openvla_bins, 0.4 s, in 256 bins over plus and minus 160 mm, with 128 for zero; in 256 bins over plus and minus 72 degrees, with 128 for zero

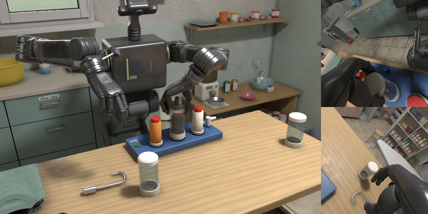R -141 27 911, 4 92 39, 70 26 -67, 50, tips 15 14 124, 24 79 126, 6 80 125, -10 40 66, -21 39 59. L 60 14 1085, 3 92 39, 97 7 -25, 49, tips 15 -13 124, 24 -77 125, 6 -78 125, -10 -40 60, -20 -39 55. Camera 576, -3 -92 -39

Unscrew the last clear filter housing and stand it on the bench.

128 128 128 128 128 128 132 128 128 128 128 128 128 128 128 128 128 128 128 128 128 128 128 129 127 126 92 113 92 128 128 128 128 128 128 128 128 128 128 128 127 127 127 126
